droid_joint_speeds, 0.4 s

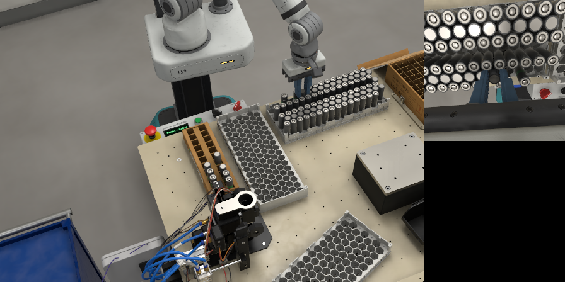R joints -34 25 111 0 44 26, 461 276 81, 0 0 -100, 14 -99 0, 17. Torso joints 430. Camera 1484 -107 1144, -65 6 -76, 21 97 -9

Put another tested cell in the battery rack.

[0.00, 0.00, 0.00, 0.00, 0.00, 0.00, 0.71, 0.000]
